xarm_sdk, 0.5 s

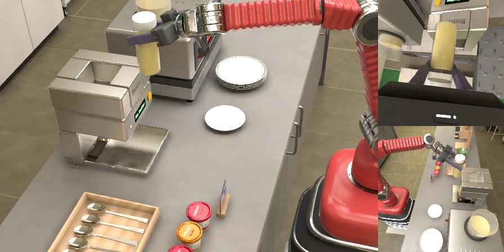R 730 107 434, 86 -27 -44, 30 95 1, 65. Camera 123 1417 1288, 26 -72 -64, -95 -30 -5
arm.set_servo_cartesian([730.3, 106.9, 434.1, 179.3, 64.1, 161.8])
arm.set_gripper_position(433)

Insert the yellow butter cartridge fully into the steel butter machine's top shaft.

arm.set_servo_cartesian([838.7, 120.2, 441.0, 179.1, 64.7, 168.4])
arm.set_gripper_position(367)
